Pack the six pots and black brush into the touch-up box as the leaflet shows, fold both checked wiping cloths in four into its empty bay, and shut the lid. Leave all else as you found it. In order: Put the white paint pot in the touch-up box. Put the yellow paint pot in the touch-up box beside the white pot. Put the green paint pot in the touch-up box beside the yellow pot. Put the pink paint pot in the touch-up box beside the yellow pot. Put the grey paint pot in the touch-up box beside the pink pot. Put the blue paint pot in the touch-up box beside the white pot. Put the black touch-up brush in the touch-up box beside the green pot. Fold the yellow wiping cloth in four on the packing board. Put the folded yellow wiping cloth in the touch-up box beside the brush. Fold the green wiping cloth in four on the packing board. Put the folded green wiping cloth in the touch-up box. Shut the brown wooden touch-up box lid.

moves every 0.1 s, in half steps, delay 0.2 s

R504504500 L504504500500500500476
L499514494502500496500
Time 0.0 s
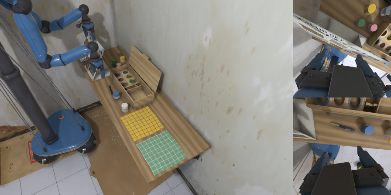C545 R408736540500600500573500432094e335693520 L379709628500600500573500432094e309675607

L491528485505498492500
L478546472505496494500
L465560461504496500500
L460568454504496500500
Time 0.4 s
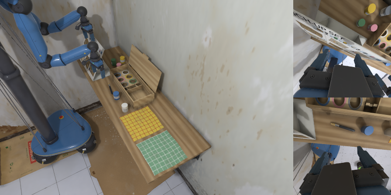C545 R408736541500600500573500432094e335693520 L376714624504600503574499433070e303679604

L460572454506494497500
L460574454507494495500
L460572454507494495500
L460572454506494497500
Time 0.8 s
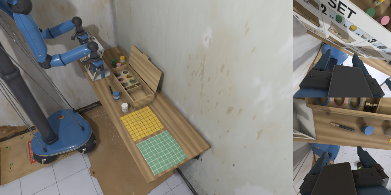C545 R408736541500600500573500432094e335693520 L366729614506600507577500436070e288687598

L460574454506496497500
L460572454507496495500
L460568456505496494500
L469562465504496496500
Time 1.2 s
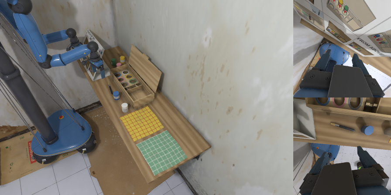C545 R408736541500600500573500432094e335693520 L356745604509599513579501439070e274691594

L484552480504496496500
L495534492
L500516496
hold
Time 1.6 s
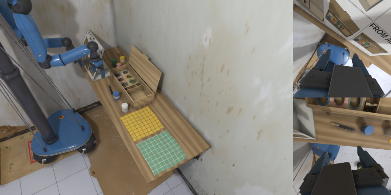C545 R407736541500600500573500432094e335693520 L351755598512598516581500441070e268692593

hold
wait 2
L504504500
L506508501
hold
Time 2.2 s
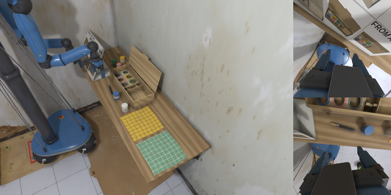C545 R407736541500600500573500432094e335693520 L351755598512598516581500441070e268692593

L506504501
hold
hold
hold
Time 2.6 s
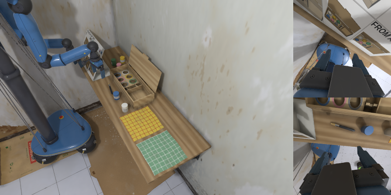C545 R408736541500600500573500432094e335693520 L351755598512598516581500441070e268692593

B501496498
B503489494
B505481490
B507473487
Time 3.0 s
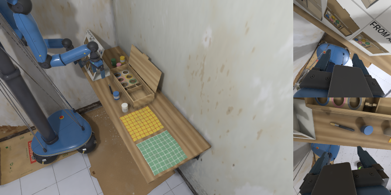C545 R409736539501600500573500431094e337693518 L353755597512598516580500441070e271692592

R510508495 B509466483
B510459479
B512452475
B513447473
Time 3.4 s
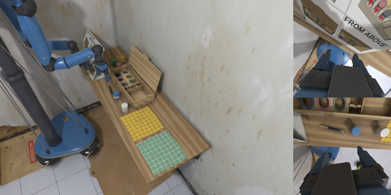C545 R422736525500600500569500428094e348693508 L370755586513598515577500436070e287692585

B516442467
B516438466
B515437468
B515437468
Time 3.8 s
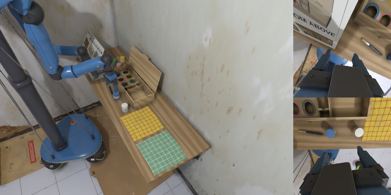C545 R443736496500600501562501422094e368693489 L396755562514598515571501430070e312692572

B515437468
B515436468
B514437468
B513439469
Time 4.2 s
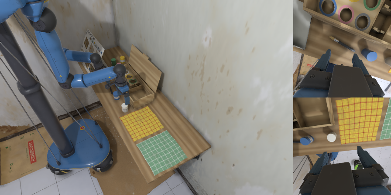C545 R463736468500600500554500416094e388693466 L423756538515598512564500423070e341692554

B513442470
B513448473
B512455476
B510460479
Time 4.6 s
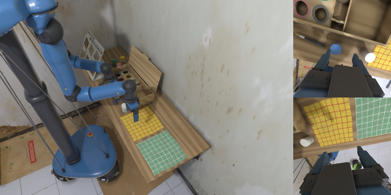C545 R478736436500600501546501411094e403693443 L445756510516598512556501417070e364692535

B508467483
B507475487
B505482491
B503490495
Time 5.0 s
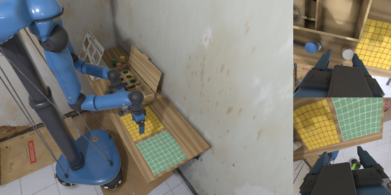C545 R486736418500600501541500409094e411693429 L457756494517598511551500414070e377692523

hold
L499504506
hold
hold
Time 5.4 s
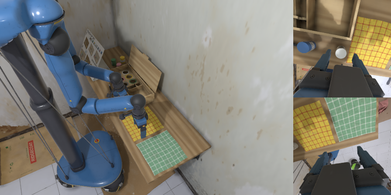C545 R487736416500600500540500408094e412693427 L459756491517598510551500414070e379692520

hold
hold
hold
hold
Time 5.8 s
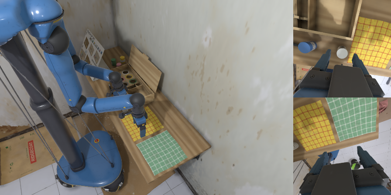C545 R487736416500600500540500408094e412693427 L458756491517598510551500414070e379692521

hold
hold
L502516500
L502532498
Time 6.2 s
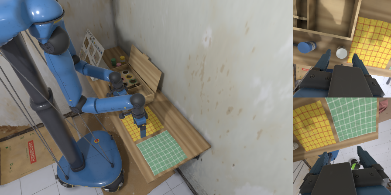C545 R487736416500600500540500408094e412693427 L458756492517598510551500414070e379692521

R504504500 L502540498
L502542500
L502540500
L500534500500500500460
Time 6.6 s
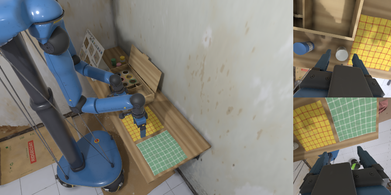C545 R487736416500600500540500408094e412693427 L458763491517598510551500414070e380692520

L502522500500500500460
L502510500500500500460
hold
L504504500500500500460
